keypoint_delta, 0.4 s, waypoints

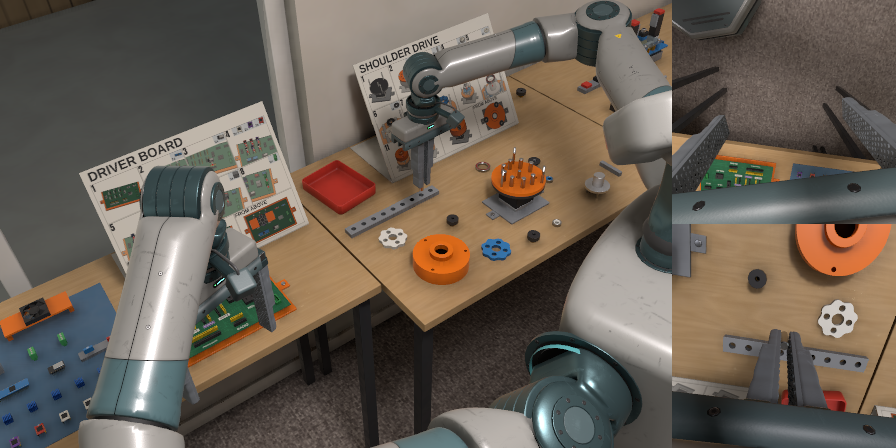R 117 923 1168, -1 100 1, -83 0 -56, 9. L -191 689 533, 0 100 0, -64 0 -77, 128. Base. Camera 1046, -5 66 75, 100 8 0

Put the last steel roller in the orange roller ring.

R664460526497500488506500509 L500500500500499501500500501 B500500500
